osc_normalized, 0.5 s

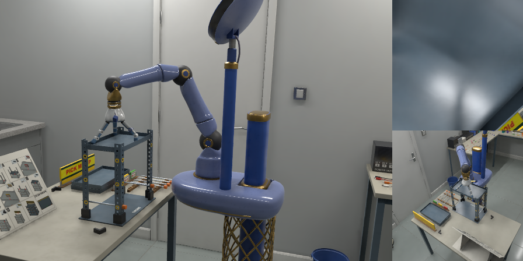R 421 263 314, -4 0 -100, 100 4 -4, 142, tips 0 -97 132, 95 55 130, -94 54 131. Base. Camera -501 1840 738, 32 -93 -20, -94 -33 3

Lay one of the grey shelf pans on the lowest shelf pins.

[-0.001, 0.002, -0.305, 0.000, 0.000, 0.000, -1.00, 0.000, -0.003, -0.009, 0.000, 0.000, 0.000, -0.002, 0.003, -0.006, 0.000, 0.000, 0.000]
